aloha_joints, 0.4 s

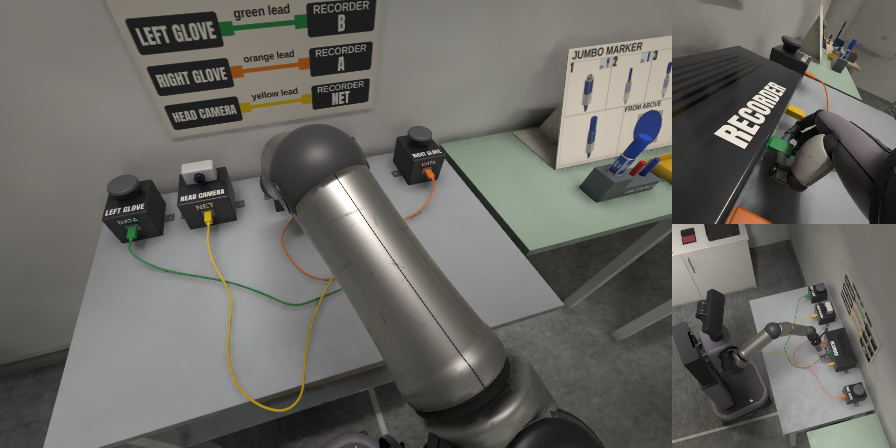R joints 118 -9 -6 75 -52 -46 159, 614 -248 36, 46 -12 -88, -26 -97 -1, 4, tips 12 27 89, 15 50 92, 5 38 52, -8 36 47. Torso joints 680. Base. Head -26 50. Camera 117 -36 570, 58 -29 -76, -44 -90 0
[2.057, -0.153, -0.101, 1.308, -0.907, -0.806, 2.773, 0.05, 0.012, 0.027, 0.089, 0.015, 0.050, 0.092, 0.005, 0.038, 0.052, -0.008, 0.036, 0.047, 0.680, 0.000, 0.000, 0.000, -0.459, 0.867]

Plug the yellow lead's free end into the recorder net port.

[2.081, -0.155, -0.087, 1.348, -0.937, -0.799, 2.804, 0.00, 0.017, 0.043, 0.081, 0.019, 0.033, 0.081, 0.005, 0.038, 0.052, -0.008, 0.036, 0.047, 0.680, 0.000, 0.000, 0.000, -0.458, 0.867]
